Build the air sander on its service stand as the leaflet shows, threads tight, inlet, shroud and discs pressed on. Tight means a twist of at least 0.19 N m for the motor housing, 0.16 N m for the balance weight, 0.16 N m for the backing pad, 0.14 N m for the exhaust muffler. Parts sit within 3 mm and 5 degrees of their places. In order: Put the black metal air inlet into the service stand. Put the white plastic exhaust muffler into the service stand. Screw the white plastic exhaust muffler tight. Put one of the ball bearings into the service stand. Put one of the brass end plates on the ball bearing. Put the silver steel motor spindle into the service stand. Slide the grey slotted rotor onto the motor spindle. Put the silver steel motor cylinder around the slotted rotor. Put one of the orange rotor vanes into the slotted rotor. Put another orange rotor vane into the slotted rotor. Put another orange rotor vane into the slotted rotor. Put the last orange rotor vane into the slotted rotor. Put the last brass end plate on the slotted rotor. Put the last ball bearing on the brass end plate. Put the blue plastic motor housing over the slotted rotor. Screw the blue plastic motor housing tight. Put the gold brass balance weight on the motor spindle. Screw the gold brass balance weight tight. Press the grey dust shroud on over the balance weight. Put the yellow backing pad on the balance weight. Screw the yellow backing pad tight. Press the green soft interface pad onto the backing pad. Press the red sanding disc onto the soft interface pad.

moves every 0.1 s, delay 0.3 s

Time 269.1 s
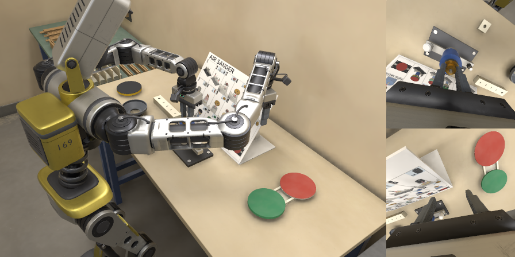C537 R558676499500600500540500409071e530640435 L497692519500600500426500567024e439643561

hold
hold
hold
hold
hold
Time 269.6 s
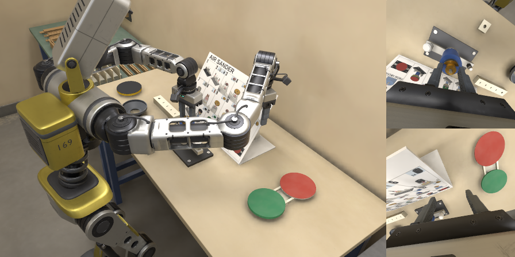C537 R558676499500600500540500409071e530640435 L497692519500600500426500567037e439643561

Re500494498 L500491500500501500537
L499481500500500500500
L497476502500493500500
L495477505500486500500
L491481510500483500500
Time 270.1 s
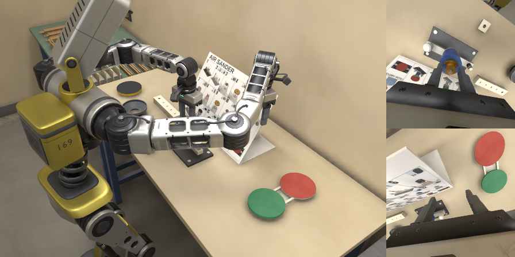C537 R558675499500600500541500409071e530638435 L497690519500600500427500568064e439640561

L484488515500482500500
L477498522500482500500
L472506528500481500500
L469514531500481501500e468507530
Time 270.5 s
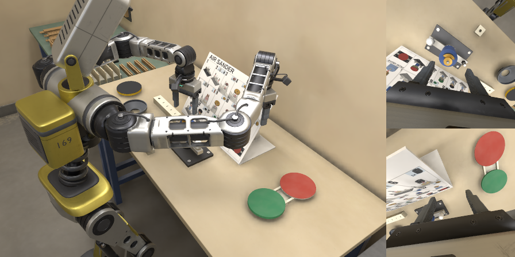C537 R558676499500600500540500409071e530638435 L494682521500600500416500555074e437637563

L467518532500482501500e463508530
L467520532500482501500
L467520532500482500500
L468519532500482500500
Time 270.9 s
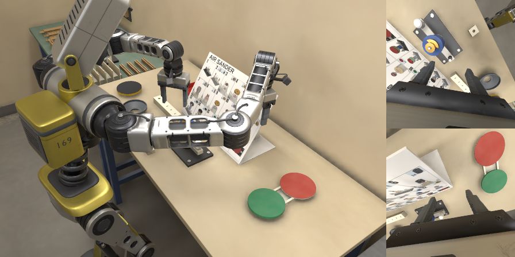C537 R558676499500600500540500409071e530639435 L481684534500600500403500526074e421640578

L467520531500482501500
L468520531500482501500
L468520531500481500500
L468519532500481500500
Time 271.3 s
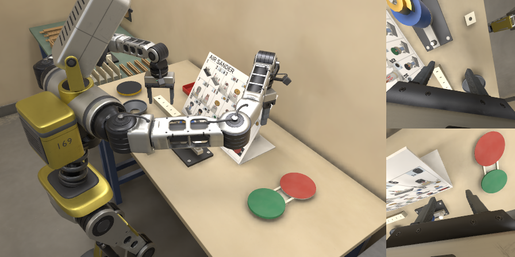C537 R558675499500600500540500409071e530639435 L469692546501600500400501502074e408644585

L467520531500482501500e456505506
L468520531500482501500e457504503
L469519531500482500500e458505500
L470518529500483500500e461505498
